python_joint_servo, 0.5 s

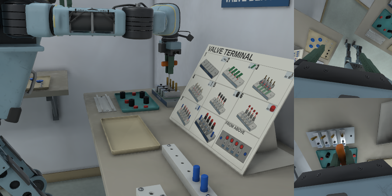R joints 110 27 -87 69 -93 91 -130, 610 -189 142, 0 0 -100, -14 -99 0, 15. L joints 10 127 45 121 -45 92 -129, 330 279 391, 0 0 -100, 0 -100 0, 110. Torso joints 443. Base. Camera -84 -1206 381, 48 83 -28, 87 -50 -1
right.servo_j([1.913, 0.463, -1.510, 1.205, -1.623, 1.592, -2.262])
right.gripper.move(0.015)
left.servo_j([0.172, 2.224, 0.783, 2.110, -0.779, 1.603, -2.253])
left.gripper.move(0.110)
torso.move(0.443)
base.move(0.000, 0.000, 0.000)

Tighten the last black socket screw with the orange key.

right.servo_j([1.905, 0.465, -1.517, 1.207, -1.627, 1.579, -2.102])
right.gripper.move(0.000)
left.servo_j([0.169, 2.224, 0.782, 2.110, -0.780, 1.602, -2.253])
